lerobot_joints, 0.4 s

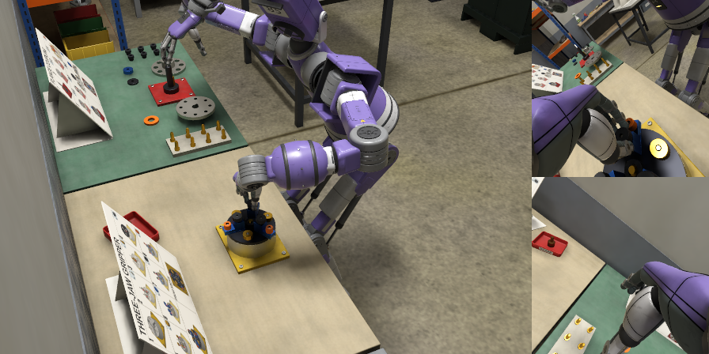R joints 133 49 -53 126 -94 113 -109, 421 -155 333, 0 0 -100, 100 0 0, 96, tips 15 -12 123, 21 106 124, 4 106 125, -13 107 122. L joints 140 76 -112 95 132 -82 -87, 425 325 119, 0 -1 -100, 19 98 -1, 17, tips 18 -31 124, 24 -64 125, 5 -62 125, -10 -43 56. Torso joints 365. Base. Camera 888 1447 1211, -32 -70 -64, -90 43 -2
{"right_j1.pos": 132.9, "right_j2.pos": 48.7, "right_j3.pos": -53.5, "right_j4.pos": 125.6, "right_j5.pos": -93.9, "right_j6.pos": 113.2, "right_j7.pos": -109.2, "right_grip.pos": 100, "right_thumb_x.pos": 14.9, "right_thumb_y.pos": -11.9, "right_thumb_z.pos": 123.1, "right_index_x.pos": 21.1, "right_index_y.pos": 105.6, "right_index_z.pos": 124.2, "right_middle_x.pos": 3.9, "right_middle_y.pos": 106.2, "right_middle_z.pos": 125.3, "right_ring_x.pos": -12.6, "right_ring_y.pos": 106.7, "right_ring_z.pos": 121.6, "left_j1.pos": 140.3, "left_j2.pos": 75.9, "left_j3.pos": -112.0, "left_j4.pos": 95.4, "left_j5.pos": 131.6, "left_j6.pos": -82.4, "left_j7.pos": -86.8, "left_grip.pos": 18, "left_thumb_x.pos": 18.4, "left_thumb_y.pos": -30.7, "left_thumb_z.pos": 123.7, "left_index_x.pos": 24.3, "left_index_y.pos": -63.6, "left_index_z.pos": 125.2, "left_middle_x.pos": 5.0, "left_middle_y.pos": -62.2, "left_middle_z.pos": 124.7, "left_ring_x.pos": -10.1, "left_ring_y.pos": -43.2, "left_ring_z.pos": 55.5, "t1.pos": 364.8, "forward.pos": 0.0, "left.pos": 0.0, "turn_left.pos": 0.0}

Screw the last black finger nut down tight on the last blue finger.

{"right_j1.pos": 132.9, "right_j2.pos": 48.8, "right_j3.pos": -53.5, "right_j4.pos": 125.6, "right_j5.pos": -93.9, "right_j6.pos": 113.2, "right_j7.pos": -109.2, "right_grip.pos": 100, "right_thumb_x.pos": 14.9, "right_thumb_y.pos": -11.9, "right_thumb_z.pos": 123.1, "right_index_x.pos": 21.1, "right_index_y.pos": 105.6, "right_index_z.pos": 124.3, "right_middle_x.pos": 3.9, "right_middle_y.pos": 106.2, "right_middle_z.pos": 125.3, "right_ring_x.pos": -12.6, "right_ring_y.pos": 106.7, "right_ring_z.pos": 121.6, "left_j1.pos": 140.4, "left_j2.pos": 75.8, "left_j3.pos": -111.8, "left_j4.pos": 95.4, "left_j5.pos": 131.6, "left_j6.pos": -82.7, "left_j7.pos": -86.5, "left_grip.pos": 20, "left_thumb_x.pos": 18.5, "left_thumb_y.pos": -29.7, "left_thumb_z.pos": 123.7, "left_index_x.pos": 24.5, "left_index_y.pos": -65.4, "left_index_z.pos": 125.3, "left_middle_x.pos": 4.8, "left_middle_y.pos": -63.7, "left_middle_z.pos": 124.8, "left_ring_x.pos": -10.1, "left_ring_y.pos": -42.8, "left_ring_z.pos": 55.9, "t1.pos": 364.8, "forward.pos": -0.1, "left.pos": 0.0, "turn_left.pos": 0.0}
